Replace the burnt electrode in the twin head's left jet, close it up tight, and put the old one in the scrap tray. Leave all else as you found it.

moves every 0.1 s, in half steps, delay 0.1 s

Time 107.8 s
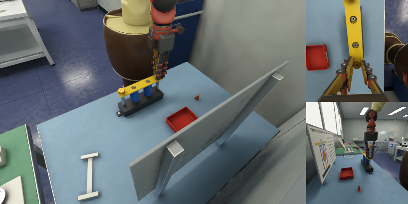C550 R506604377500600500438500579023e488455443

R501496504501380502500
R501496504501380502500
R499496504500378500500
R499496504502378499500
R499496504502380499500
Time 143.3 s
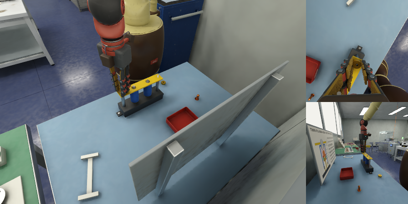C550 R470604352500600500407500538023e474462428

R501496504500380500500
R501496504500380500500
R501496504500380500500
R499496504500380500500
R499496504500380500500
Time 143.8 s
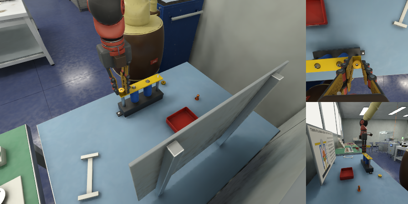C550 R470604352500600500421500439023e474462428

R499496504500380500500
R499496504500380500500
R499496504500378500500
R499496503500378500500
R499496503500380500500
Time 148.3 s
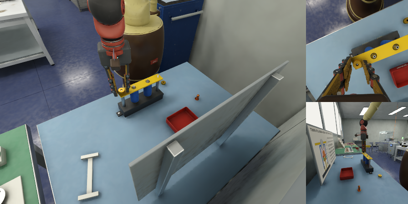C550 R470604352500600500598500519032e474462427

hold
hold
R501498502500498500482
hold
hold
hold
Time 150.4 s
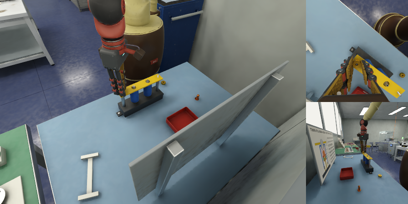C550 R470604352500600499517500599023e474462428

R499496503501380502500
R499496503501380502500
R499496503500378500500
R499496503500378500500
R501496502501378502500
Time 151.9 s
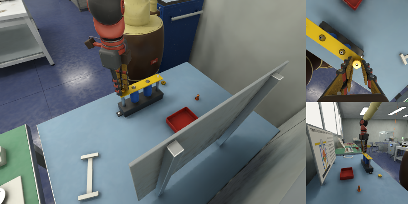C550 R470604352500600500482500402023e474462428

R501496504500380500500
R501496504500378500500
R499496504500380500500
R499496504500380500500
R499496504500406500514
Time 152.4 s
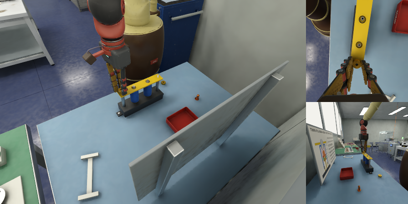C550 R470604352500600500576500435023e474462428

R499496504500448500509
hold
hold
hold
hold
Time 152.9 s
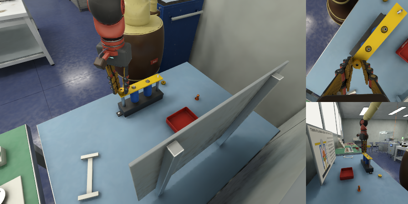C550 R470604352500600500596500473030e474462428

R501496502500526500500
R501496502500570500500
R501496502500604500500
R501496502498618501500
R501496502498620501500
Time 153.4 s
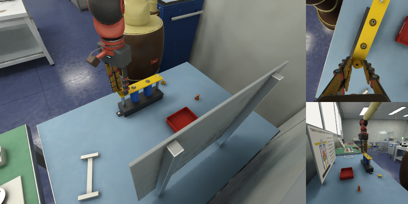C550 R470604352500600500578500438032e474462428

R501496504500620500500
R499498504500620500500
R499498503500620500500
R499496503500620500500
R501496502500620500500
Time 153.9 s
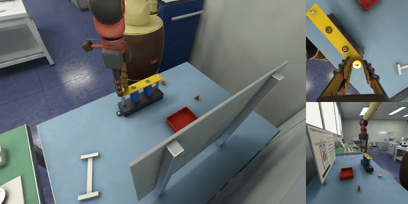C550 R470604352500600500486500401032e474462428

R501496504500620500500
R501498504500620500500
R499496503500620500500
R499496503500620500500
R499496503500620500500
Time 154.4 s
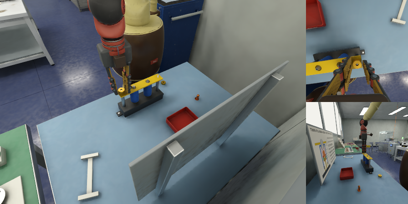C550 R470604352500600500407500463032e474462428

R501496504498620501500
R501496504498620501500
R501496504500620500500
R499498503500620500500
R499498503500620500500
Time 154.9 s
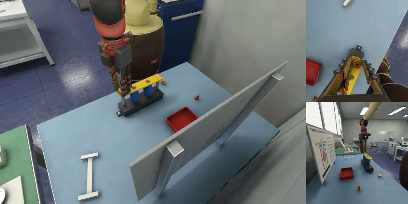C550 R470603352500600500415500553032e474462428

R501496502498620501500
R501496504498620501500
R501496504498620501500
R501496504499620498500
R501496502499620498500
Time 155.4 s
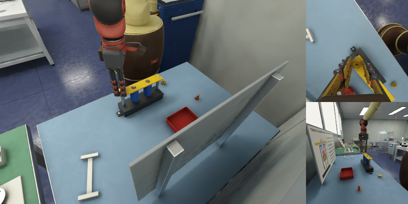C550 R470604352499600500513500599032e474462428

R499496503500620500500
R499496503500620500500
R501496502498620501500
R501496502498596501500
R501498504500550500500
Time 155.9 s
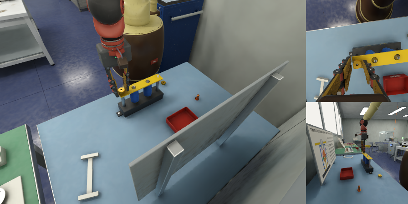C550 R470603352500600500592500539032e474462428

R501496502500514500500
hold
R501496502
R499496504500500500500
hold
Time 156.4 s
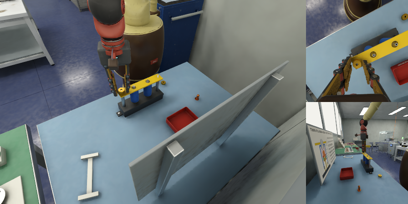C550 R470604352500600500599500517032e474462428

R499496503500500500482
R501498502
hold
hold
Re501494491
hold
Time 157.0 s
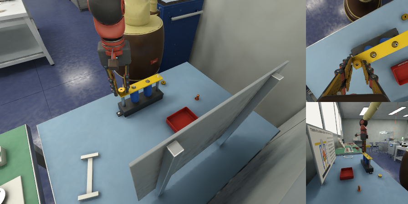C550 R470604352500600500599500517025e474462428

hold
hold
hold
hold
R499496504500476500500
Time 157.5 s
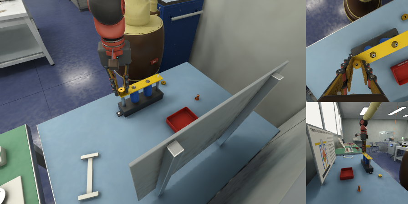C550 R470604352500600500599500517023e474462427

R499496504500432500500
R499496504500396500500
R499496504500380500500
R499496503500378500500
R499496503500378500500
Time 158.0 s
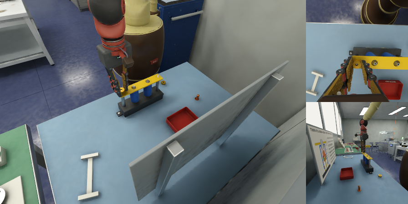C550 R470604352500600500572500570023e474461428

R499496503500378500500
R499496503500378500500
R499496503500378500500
R499496503500380500500
R499496503500380500500
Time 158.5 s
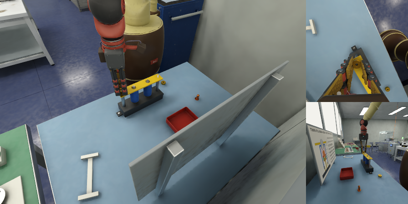C550 R470604352500600500475500597023e474461428

R501496502500380500500
R501496502500378500500
R501496502500378500500
R501496502500380500500
R501496502501380502500
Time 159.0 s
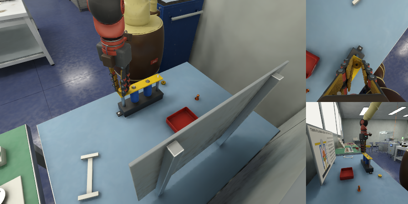C550 R470604352500600500404500527023e474461428

R501496502500380500500
R501496502500380500500
R501496504500380500500
R501496504500380500500
R501496504500380500500
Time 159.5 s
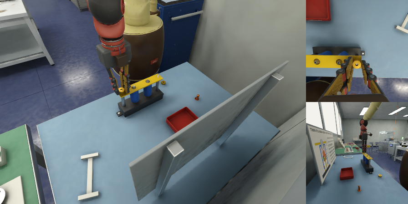C550 R470604352500600500428500431023e474462428

R501496504500380500500
R501496504500380500500
R501496504500380500500
R501496504500380500500
R499496504500380500500
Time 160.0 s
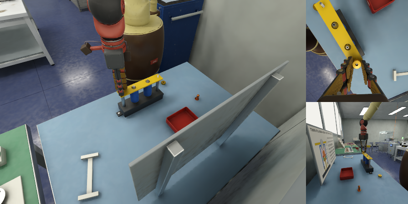C550 R470604352500600500523500403023e474462428

R499496504500380500500
R499496504500380500500
R499496504500404500514
R499496504500448500509
hold
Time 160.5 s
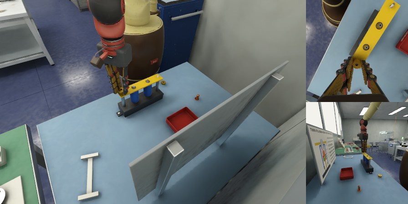C550 R470603352500600500594500467023e474461428

hold
hold
hold
R501496502500526500500
R501496502500570500500
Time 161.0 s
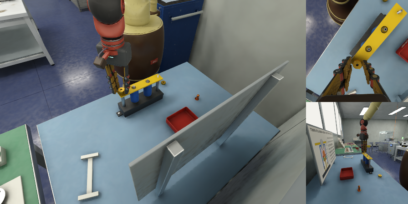C550 R470603352500600500596500473032e474461428

R501496502500604500500
R501496502500618500500
R501496502498620501500
R499496503498620501500
R499496504500620500500
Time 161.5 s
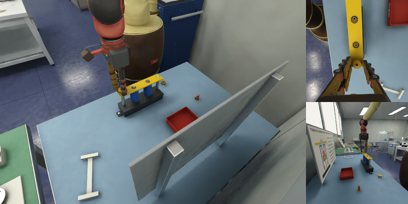C550 R470603352500600500546500411032e474461428

R499496504500620500500
R501498502500620500500
R501498502500620500500
R501498504500620500500
R501496504500620500500
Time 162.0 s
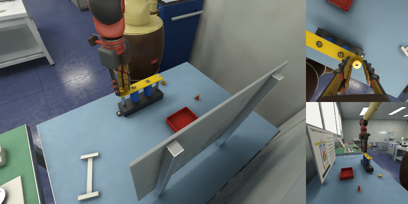C550 R470603352500600500447500415032e474462428

R501496504500620500500
R499496503500620500500
R499496503500620500500
R499496503498620501500
R501496502498620501500
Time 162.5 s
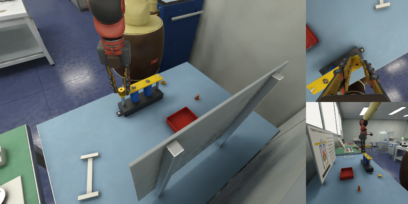C550 R470603352500600500400500503032e474462428

R501496504500620500500
R501496504500620500500
R499496503500620500500
R499496503498620501500
R499498503498620501500
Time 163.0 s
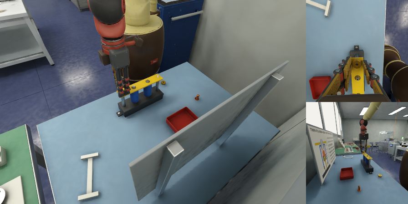C550 R470603352500600500452500588032e474462428

R501498504500620500500
R501496504499620498500
R501496502497620499500
R501496502498620501500
R501496504500620500500
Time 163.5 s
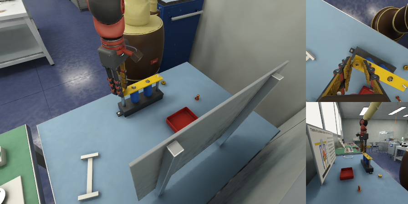C550 R470603352500600500552500585032e474462428

R501496504500620500500
R499496503500596500500
R499498503500550500500
hold
hold
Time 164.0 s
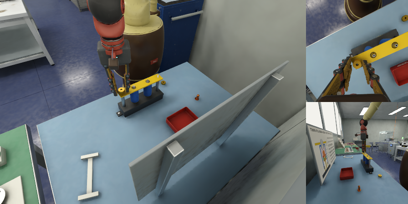C550 R470603352500600500598500519032e474462428

R501496504498500501500
Re503498489
R501496504500500500500
hold
hold
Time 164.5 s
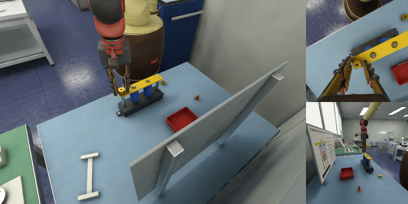C550 R470603352500600500599500517032e474461428

R499496503500500500482
hold
hold
R501496502
hold
hold
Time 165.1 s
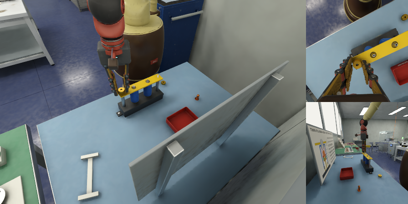C550 R470603352500600500599500517025e474461427

hold
hold
R499496503498494501500
R499496503498458501500
R499496503500418500500
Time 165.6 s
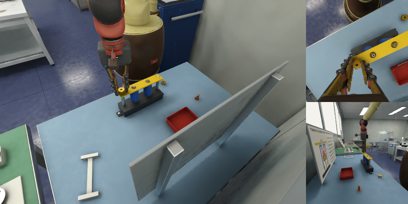C550 R470603352500600500598500518023e474461428

R499496503500396500500
R501496502500390500500
R501496502500390500500
R501496502500390500500
R501496502500390500500
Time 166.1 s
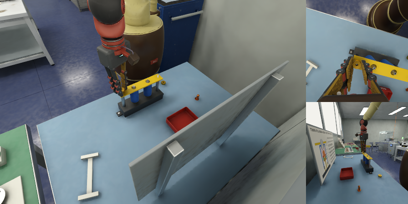C550 R470603352500600500553500585023e474461428

R501496502500390500500
R501496502500390500500
R501496502500390500500
R501496502500390500500
R501496502500390500500
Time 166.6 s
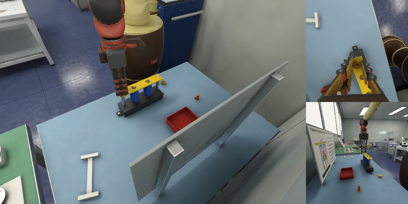C550 R470603352500600500461500592023e474461428

R501496502500390500500
R501496504500390500500
R501494504500392500500
R501494504500392500500
R501492504500390500500
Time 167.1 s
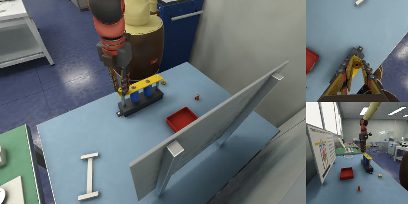C550 R470603352500600499403500522023e474461428

R501492504500390500500
R501492504501390502500
R499490504501390502500
R499490504500390500500
R499490504500398500500
